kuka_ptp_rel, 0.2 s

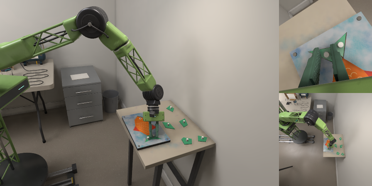R joints -4 62 83 127 -45 127, 1014 -77 25, 9 -56 -82, -99 -14 -1, 22. Torso joints 734. Base. Camera 932 -793 695, -1 87 -49, 100 5 6

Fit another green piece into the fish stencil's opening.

PTP_REL {A1 -0.13, A2 -0.46, A3 -1.00, A4 0.28, A5 -0.66, A6 -1.11}
